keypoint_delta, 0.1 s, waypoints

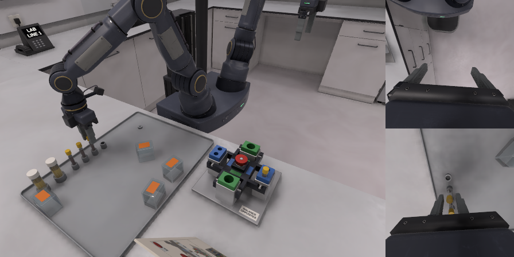R -369 490 579, 0 100 0, 83 0 -56, 29. L 410 245 877, 0 100 0, 63 0 78, 110. Base. Camera 1471, -2 62 78, 100 2 0

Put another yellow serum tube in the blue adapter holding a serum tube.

R499499500505501497497501503 L500500500501500499501500499 B500500500
